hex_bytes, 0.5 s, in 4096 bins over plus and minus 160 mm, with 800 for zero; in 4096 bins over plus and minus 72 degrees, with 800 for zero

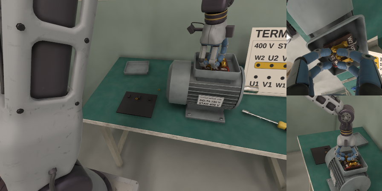R 230 304 478, 18 98 -1, 63 -11 77, 12, tips 19 -14 131, 18 13 130, -18 14 130, -18 -14 130. Base. Camera 535, -5 68 73, 100 7 0

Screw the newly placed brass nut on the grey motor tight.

80E80280B80680C7E6E8F800800800800800800800800800800800800800800800
